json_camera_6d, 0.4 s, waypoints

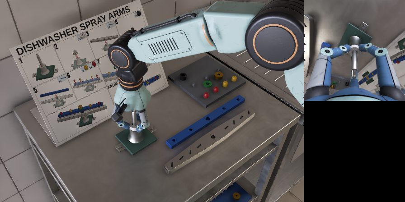R -48 64 953, 2 72 70, -62 -54 57, 25, tips 0 -20 146, 18 10 146, -18 10 146. Camera 775, -2 -72 -70
{"arm": {"position": [-0.048, 0.064, 0.953], "rotation": [-0.788, 0.440, -0.431, -0.615, -0.540, 0.574], "gripper": 0.025, "thumb": [0.000, -0.020, 0.146], "index": [0.018, 0.010, 0.146], "middle": [-0.018, 0.010, 0.146]}}

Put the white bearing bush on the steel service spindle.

{"arm": {"position": [-0.048, 0.065, 0.954], "rotation": [-0.788, 0.439, -0.431, -0.615, -0.541, 0.574], "gripper": 0.027, "thumb": [0.000, -0.022, 0.146], "index": [0.021, 0.012, 0.146], "middle": [-0.020, 0.012, 0.146]}}
